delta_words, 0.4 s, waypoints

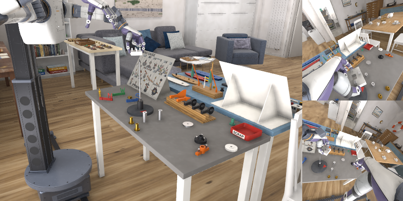R -215 83 1121, 0 99 14, 100 -1 5, 96, tips 15 -12 123, 21 106 124, 4 106 125, -13 107 122, -28 104 102. L -78 228 1331, 7 93 -35, -98 1 -19, 35, tips 16 -12 124, 16 -79 125, 6 -45 62, -10 -43 56, -22 -42 51. Base. Camera 598, 0 36 93, 100 0 0

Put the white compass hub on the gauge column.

R away 1 L right 15 down 12 away 50 tipaway 1 ccw 14 close 16t501482498i501518497m500501501r500500500l500500500 B500500500
